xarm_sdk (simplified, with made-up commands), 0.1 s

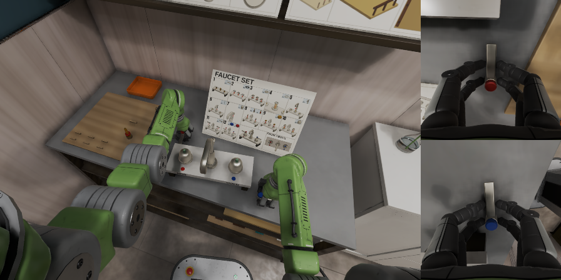R 402 -172 816, 1 9 -100, -99 10 0, 17, tips 18 -17 146, 18 16 146, -18 20 146, -18 -19 146. L 660 200 816, 9 0 -100, 10 99 1, 18, tips 18 17 146, 18 -17 146, -18 -20 147, -18 20 147. Base. Head 6 55. Camera 106 8 1599, 57 6 -82, 10 -99 0
right.set_servo_cartesian([401.7, -172.5, 816.3, 179.9, 4.9, -95.8])
right.set_gripper_position(117)
right.move_thumb(18.4, -17.1, 146.0)
right.move_index(18.4, 16.2, 146.2)
right.move_middle(-18.4, 20.4, 146.0)
right.move_ring(-18.4, -18.9, 146.3)
left.set_servo_cartesian([660.4, 200.2, 816.4, 179.7, 5.0, 174.0])
left.set_gripper_position(122)
left.move_thumb(18.4, 16.9, 145.6)
left.move_index(18.4, -17.2, 146.0)
left.move_middle(-18.4, -19.7, 146.6)
left.move_ring(-18.4, 19.8, 146.5)
base.move(0.0, 0.0, 0.0)
head.move(5.9, 54.9)

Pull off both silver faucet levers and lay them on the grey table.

right.set_servo_cartesian([401.5, -171.6, 817.7, 179.9, 4.9, -95.8])
right.set_gripper_position(357)
right.move_thumb(18.4, -34.1, 146.0)
right.move_index(18.4, 39.2, 145.2)
right.move_middle(-18.4, 36.4, 146.0)
right.move_ring(-18.4, -34.9, 146.3)
left.set_servo_cartesian([660.7, 200.1, 817.3, 179.7, 5.0, 174.0])
left.set_gripper_position(321)
left.move_thumb(18.4, 32.9, 146.6)
left.move_index(18.4, -34.2, 147.0)
left.move_middle(-18.4, -34.7, 146.5)
left.move_ring(-18.4, 34.8, 146.5)
base.move(0.0, -0.1, 0.0)
head.move(5.8, 54.9)
